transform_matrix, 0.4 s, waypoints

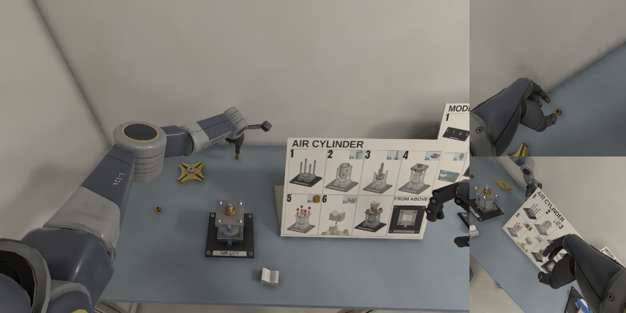R 402 -293 290, 0 0 -100, 87 50 0, 34, tips 15 22 125, 23 71 125, 6 71 125, -10 41 66, -21 39 60. L 744 180 58, 0 0 -100, -96 -27 0, 15, tips 15 -26 124, 15 -67 125, 6 -43 74, -10 -40 66, -21 -39 60. Base. Head 15 45. Camera 113 20 666, 68 18 -71, 26 -97 0
right matrix: -0.499 0.867 -0.005 0.402 0.867 0.499 0.000 -0.293 0.003 -0.004 -1.000 0.290; gripper: 0.034; thumb: 0.015 0.022 0.125; index: 0.023 0.071 0.125; middle: 0.006 0.071 0.125; ring: -0.010 0.041 0.066; little: -0.021 0.039 0.060
left matrix: 0.275 -0.962 -0.001 0.744 -0.962 -0.275 0.001 0.180 -0.002 0.000 -1.000 0.058; gripper: 0.015; thumb: 0.015 -0.026 0.124; index: 0.015 -0.067 0.125; middle: 0.006 -0.043 0.074; ring: -0.010 -0.040 0.066; little: -0.021 -0.039 0.060
base: 0.000 0.000 0.000
head: 0.263 0.787

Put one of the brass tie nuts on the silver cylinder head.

right ring: -0.010 0.041 0.065
left matrix: 0.274 -0.962 -0.001 0.743 -0.962 -0.274 0.001 0.181 -0.002 0.001 -1.000 0.016; index: 0.015 -0.068 0.126; middle: 0.006 -0.044 0.074; ring: -0.010 -0.040 0.065
head: 0.263 0.784
